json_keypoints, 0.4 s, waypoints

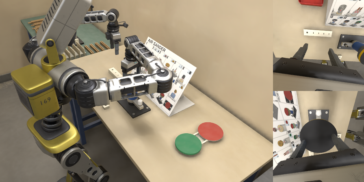R 395 -101 184, 0 0 -100, -100 -4 0, 86. L 486 150 221, 0 0 -100, -34 -94 0, 70. Base. Camera -330 -886 934, 55 57 -62, 72 -69 0
{"right": {"points": [395.0, -100.9, 304.1, 447.7, -98.7, 184.0, 342.2, -103.0, 184.1]}, "left": {"points": [486.0, 150.4, 341.1, 470.3, 108.1, 221.2, 500.9, 192.7, 221.1]}, "base": [0.0, 0.0, 0.000]}

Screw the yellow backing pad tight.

{"right": {"points": [394.6, -101.3, 301.2, 459.1, -95.7, 181.1, 329.9, -106.9, 181.2]}, "left": {"points": [486.0, 150.4, 341.1, 470.4, 108.1, 221.1, 501.0, 192.7, 221.0]}, "base": [-0.1, 0.0, 0.000]}
